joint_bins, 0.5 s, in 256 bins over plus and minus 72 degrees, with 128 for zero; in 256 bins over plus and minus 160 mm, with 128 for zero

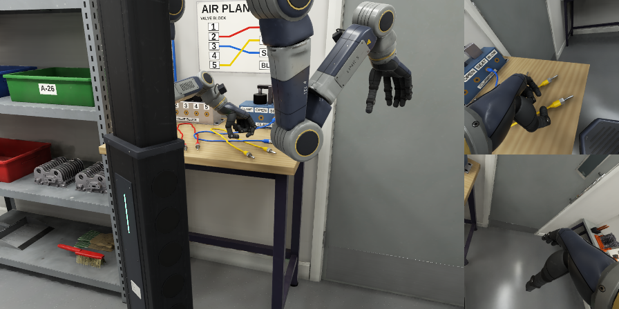R joints 9 16 10 126 9 -105 -14, 417 -267 1071, 0 0 -100, 100 0 0, 96, tips 15 -12 123, 21 106 124, 4 106 125, -13 107 122, -28 104 102. L joints 4 -16 15 109 39 -72 -32, 353 182 892, -8 -30 -95, -96 27 0, 14, tips 17 -27 106, 17 -67 108, 6 -44 74, -10 -40 66, -21 -39 60. Torso joints 707. Base. Camera -486 -710 1276, 62 70 -34, 75 -67 -1

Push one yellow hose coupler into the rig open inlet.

128 128 128 128 128 128 128 255 128 128 128 128 128 128 128 128 128 128 128 128 128 128 128 127 124 123 126 126 137 131 37 128 128 128 128 128 128 128 128 128 128 128 128 128 128 128 128 128 128 128
